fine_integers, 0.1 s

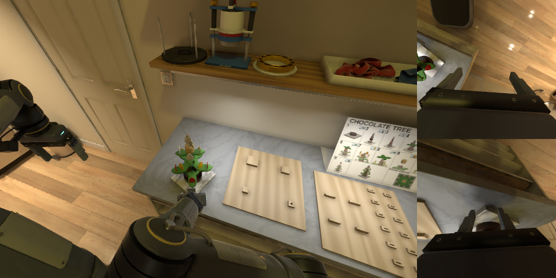R 386 62 895, 51 3 -86, -6 100 0, 52. L 400 464 1188, 0 0 -100, 0 100 0, 110. Base. Camera 53 0 1611, 70 -2 -71, -3 -100 0
38643,6150,89460,-831,26002,213,5167,39984,46425,118815,0,-31397,5,11000,0,0,0

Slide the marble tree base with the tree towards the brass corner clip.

38831,6054,89101,-822,25995,206,5167,39982,46430,118811,-1,-31391,-3,11000,3,10,1
